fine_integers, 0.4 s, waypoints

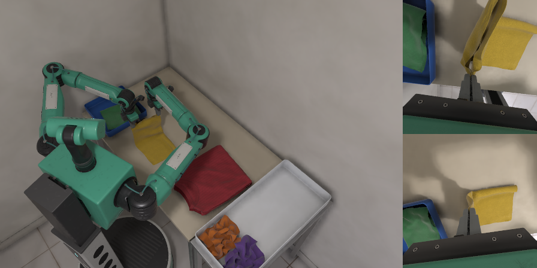R 603 99 172, -1 -1 -100, -34 -94 1, 2. L 465 169 160, -1 0 -100, -34 -94 0, 2. Base. Camera -296 -754 1543, 52 33 -79, 53 -85 0
60274,9889,17197,30804,-5426,-42,171,46517,16873,16022,-30939,5400,82,193,0,0,0

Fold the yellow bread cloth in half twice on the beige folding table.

59552,8064,16814,30831,-5217,-31,27,45891,15085,15665,-30820,6177,101,0,-1,-5,-4
